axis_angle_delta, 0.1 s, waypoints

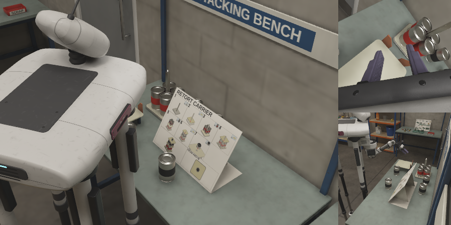R 700 158 1030, 74 -28 -62, 25 -73 63, 44. Base. Camera -739 -572 2040, 77 24 -60, 29 -96 0

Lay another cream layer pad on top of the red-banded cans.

position: -4.8 3.7 -1.5; rotation: -0.91 -0.16 -0.39 22.3
base: 0.0 0.0 0.0
